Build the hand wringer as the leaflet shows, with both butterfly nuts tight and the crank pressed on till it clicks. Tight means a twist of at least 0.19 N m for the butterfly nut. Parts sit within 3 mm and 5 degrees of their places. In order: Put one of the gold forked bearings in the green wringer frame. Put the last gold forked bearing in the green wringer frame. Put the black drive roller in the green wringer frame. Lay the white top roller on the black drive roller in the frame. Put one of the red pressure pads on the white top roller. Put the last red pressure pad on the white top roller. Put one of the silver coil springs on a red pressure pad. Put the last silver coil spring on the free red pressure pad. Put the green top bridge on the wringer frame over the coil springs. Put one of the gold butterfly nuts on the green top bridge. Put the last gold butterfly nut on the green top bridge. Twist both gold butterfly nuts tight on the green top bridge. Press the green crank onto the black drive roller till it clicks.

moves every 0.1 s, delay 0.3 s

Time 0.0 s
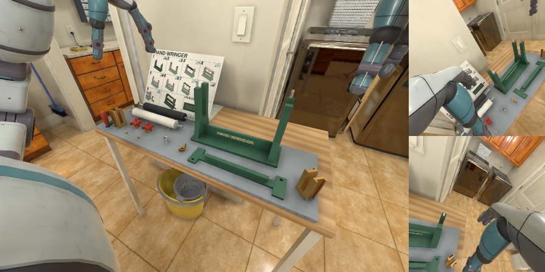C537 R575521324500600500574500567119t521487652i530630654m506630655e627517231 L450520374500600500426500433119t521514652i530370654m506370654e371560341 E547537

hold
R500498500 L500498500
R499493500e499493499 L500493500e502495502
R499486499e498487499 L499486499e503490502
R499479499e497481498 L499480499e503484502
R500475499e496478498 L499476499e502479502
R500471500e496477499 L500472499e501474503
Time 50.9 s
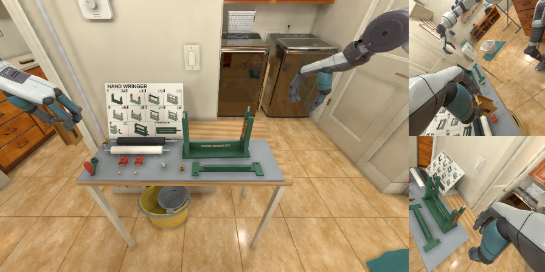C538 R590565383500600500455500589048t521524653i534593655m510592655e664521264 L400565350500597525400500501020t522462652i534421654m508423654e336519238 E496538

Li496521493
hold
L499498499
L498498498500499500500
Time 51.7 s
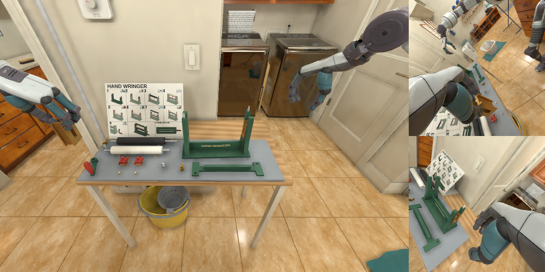C538 R590565383500600500455500589048t521524653i534593655m510592655e664521264 L400565350500597524400500500020t521462652i532422655m508423654e336519237 E496538

L493496496
L493496496500498500500
L492496495500498500500e498500491
L492496495500498500500e498499490
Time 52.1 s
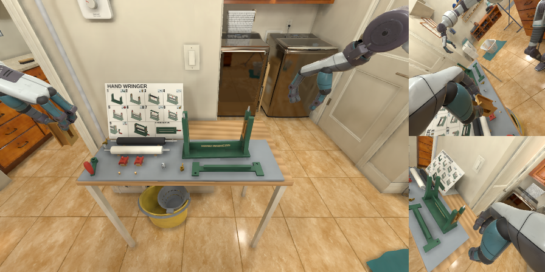C538 R590565383500600500455500589048t521524653i534593655m510592655e664521264 L398565349499597524400499499020t521462652i532422655m508423654e335519236 E496538

L491496494500498500500t503463485i498521492m500517492e498500490
L490497494500497500500e498501490
L490496494500497500500e498500489
L490496493500497500500e498501489
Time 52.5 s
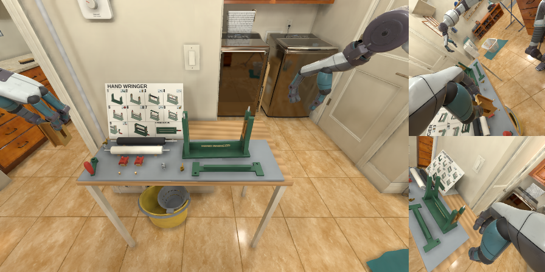C538 R590565383500600500455500589048t521524653i534593655m510592655e664521264 L394564347498597524400499496020t521462652i532422655m508423654e335520233 E496538

L489496493500497500500e498502489
L489497493500497500500e498502488
L489496492500497500500e498502488
L489497492500497501500e498502488
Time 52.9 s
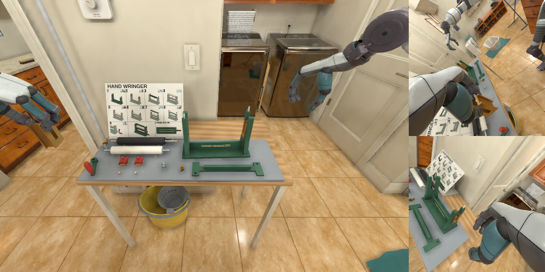C538 R590566383500600500455500589048t521524653i534593655m510592655e664521264 L390563345498597524400500491020t521462652i533422655m509423654e334520228 E496538

L489497492500497501500e498503488
L489498492500496500500e498506488
L489498492500496500500e498507489
L490499491500497500500e498507488
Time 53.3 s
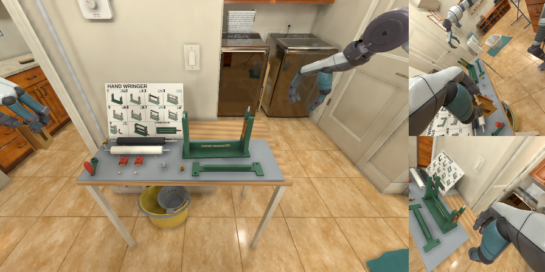C538 R590565383500600500455500589048t521524653i534593655m510592655e664521264 L385562342496597524401499487020t521462652i533422655m509423654e333522223 E496538

L491499491500497500500e498507488
L491500492500497500500e498508488
L492500492500497500500e499506491
L493501492499497500500e499508492
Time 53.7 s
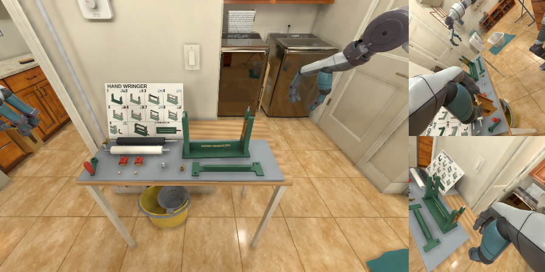C538 R590565383500600500455500589048t521524653i534593655m510592655e664521264 L380562338495597524402500482020t521462652i533422655m509423654e332525218 E496538

L494501493500497501500e499509493
L495501493500497501500e499510493
L496501493500497500500e499510492
L497503494500498500500e499512494
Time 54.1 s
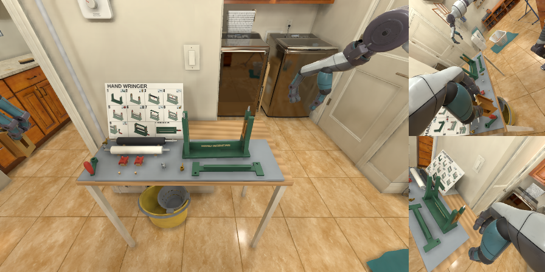C538 R590565383500600500455500589048t521524653i534593655m510592655e664521264 L376563335494597523403500477020t521462652i533422655m509423654e331528214 E496538

L499503495500498500500e499512496
L500505496e500511496
L502503497500499500500e500509497
L503504497500499500500e500509499
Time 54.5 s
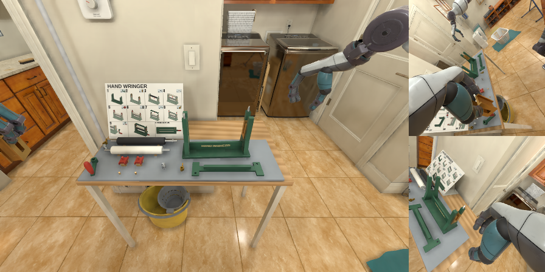C538 R590565383500600500455500589048t521524653i534593655m510592655e664521264 L375565332493597524403500474020t521462652i533422655m509423654e331533211 E496538

L505503498500499500500e500505499
L507503500
L508503501
L506502500
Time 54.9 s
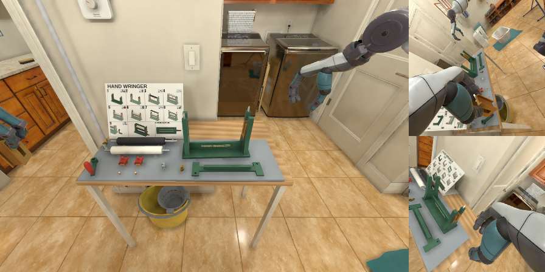C538 R590566383500600500455500589048t521524653i534593655m510592655e664521264 L375567331493597523404500472020t521462652i533422655m509423654e330538210 E496538

L502500499500499500500
L498500498
L498500498
L501499499
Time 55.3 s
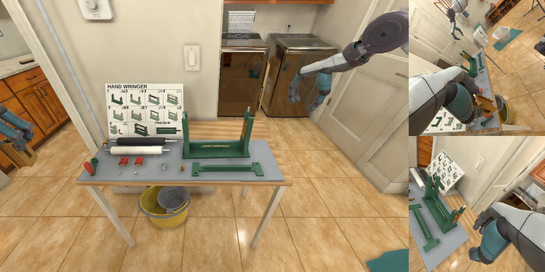C538 R590566383500600500455500589048t521524653i534593655m510592655e664521264 L378569332493597523404500472020t521462652i533422655m509423654e330538210 E496538

L504498501
L506498502500501500500
L508498503
L509500503500501500500
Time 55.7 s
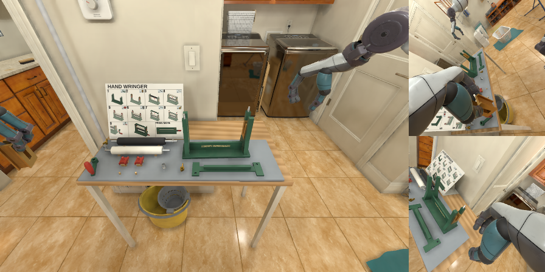C538 R590566383500600500455500589048t521524653i534593655m510592655e664521264 L378570331493597523404500471020t521462652i533422655m509423654e331540209 E496538

L514501504500501500500e501558523
Re500501500 L518502505500502500500e499521515
L523494507501503500500
L530487510t505463484i498519492
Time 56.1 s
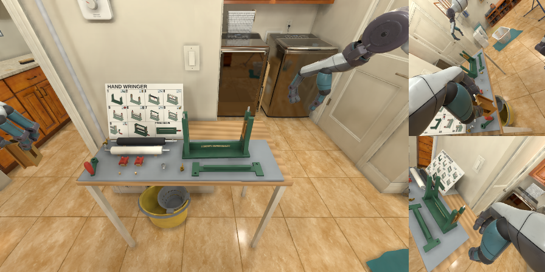C538 R590566383500600500455500589048t521524653i534593655m510592655e664521264 L381570333493597523404500472020t521462652i533422655m509423654e331534210 E496538

L537508509500504500500
L542501514501505499500
L548500516501506499500
L552499517501507499500
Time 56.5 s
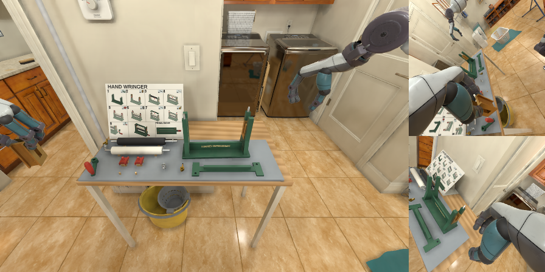C538 R590566383501600500455500589048t521524653i534593655m510592655e664522265 L383570334493597523404499474019t521462652i533422654m509423654e331535213 E496538

L556497518501508498500
L559496518501508498500
L560495518501508498500
L557494517500508498500
